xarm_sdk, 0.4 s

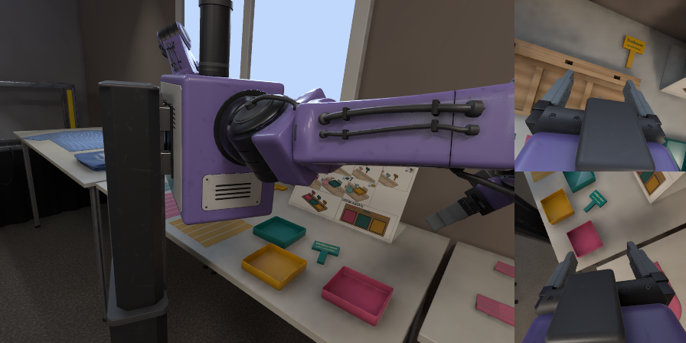R 470 -278 246, -11 63 -77, 99 17 0, 94. L 330 562 148, 53 27 -80, 53 -84 6, 94. Base. Camera -112 -601 473, 40 87 -29, 92 -40 8
right.set_servo_cartesian([470.5, -277.9, 246.1, -180.0, -39.9, 99.8])
right.set_gripper_position(850)
left.set_servo_cartesian([330.0, 562.3, 147.9, 175.7, -36.3, 34.7])
left.set_gripper_position(848)
base.move(0.0, 0.0, 0.0)

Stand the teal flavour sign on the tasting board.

right.set_servo_cartesian([470.3, -278.1, 246.1, -180.0, -40.0, 99.8])
left.set_servo_cartesian([369.7, 469.0, 142.2, 175.9, -24.6, 36.2])
left.set_gripper_position(850)
